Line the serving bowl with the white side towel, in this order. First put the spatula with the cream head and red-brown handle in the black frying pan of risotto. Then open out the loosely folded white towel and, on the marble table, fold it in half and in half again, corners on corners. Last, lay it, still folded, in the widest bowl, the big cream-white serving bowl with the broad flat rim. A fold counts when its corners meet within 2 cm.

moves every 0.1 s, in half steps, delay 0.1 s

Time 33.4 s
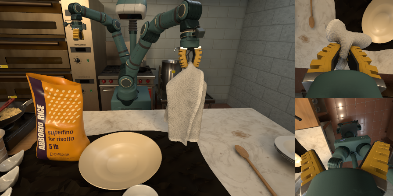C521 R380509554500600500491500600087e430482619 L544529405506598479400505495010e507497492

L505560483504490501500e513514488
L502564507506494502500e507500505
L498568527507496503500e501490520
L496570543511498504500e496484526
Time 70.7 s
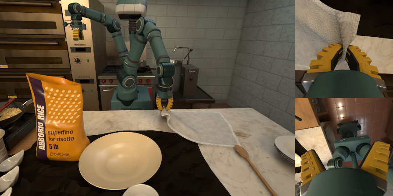C521 R380509554500600500491500600087e430483619 L524585441500600500400500501005e498488505

hold
hold
hold
hold
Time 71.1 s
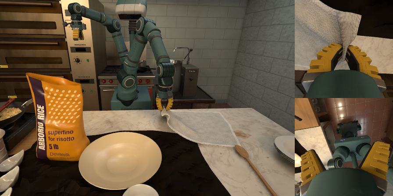C521 R380509554500600500491500600087e430483619 L524585441500600500400500501005e498488505

hold
hold
hold
hold
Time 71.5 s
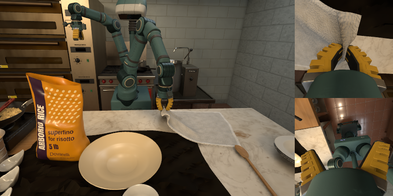C521 R380509554500600500491500600087e430483619 L524585441500600500400500501005e498488505

hold
hold
hold
hold
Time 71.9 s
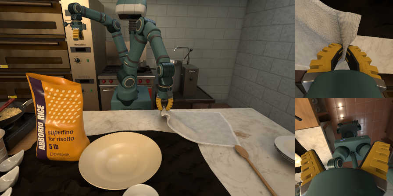C521 R380509554500600500491500600087e430483619 L524585441500600500400500501005e498488505

hold
hold
hold
hold
